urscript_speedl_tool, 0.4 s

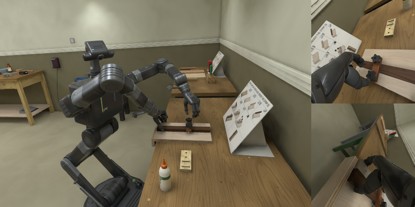R 9 574 1060, 43 90 -8, 17 1 98, 76, tips 16 3 125, 24 93 125, 7 93 125, -10 42 56, -22 42 51. L 176 497 1046, 0 100 0, -56 1 83, 46, tips 15 -17 124, 24 -77 126, 7 -77 126, -10 -40 66, -21 -39 59. Base. Camera 1466, -3 37 93, 100 7 0

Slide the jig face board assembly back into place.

speedl(in_tool([-0.021, -0.003, 0.011, 0.01, 0.01, -0.02]), a=5) # right
rq_move(93) # right
set_thumb([0.000, 0.000, 0.000]) # right
set_index([0.000, 0.000, 0.000]) # right
set_middle([0.000, 0.000, 0.000]) # right
set_ring([0.000, 0.000, 0.000]) # right
set_little([0.000, 0.000, 0.000]) # right
speedl(in_tool([0.000, 0.001, 0.000, 0.00, 0.00, 0.00]), a=5) # left
rq_move(133) # left
set_thumb([0.000, 0.000, 0.000]) # left
set_index([0.000, 0.000, 0.000]) # left
set_middle([0.000, 0.000, 0.000]) # left
set_ring([0.000, 0.000, 0.000]) # left
set_little([0.000, 0.000, 0.000]) # left
set_base([0.000, 0.000, 0.000])
